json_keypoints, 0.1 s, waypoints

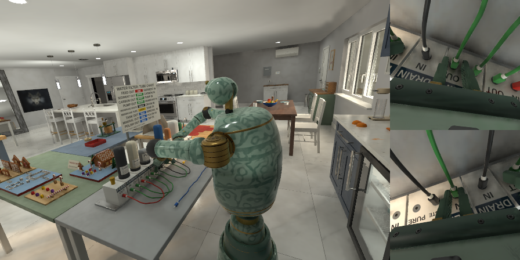R 614 -192 73, 50 13 -86, 1 99 15, 14. L 614 -70 71, 50 -14 -86, 0 99 -16, 27. Base. Camera -144 839 654, 42 -87 -27, -91 -42 -8
{"right": {"points": [554.3, -207.2, 176.0, 614.0, -209.2, 70.5, 614.3, -175.2, 75.7]}, "left": {"points": [554.6, -52.8, 173.3, 614.4, -46.8, 66.9, 614.2, -92.7, 74.4]}, "base": [0.0, 0.0, 0.000]}

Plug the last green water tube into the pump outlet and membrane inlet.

{"right": {"points": [554.8, -207.7, 175.9, 614.6, -213.4, 69.8, 615.2, -170.0, 76.9]}, "left": {"points": [556.0, -52.1, 172.3, 616.0, -47.7, 66.1, 615.6, -91.1, 73.2]}, "base": [-0.1, 0.3, 0.000]}
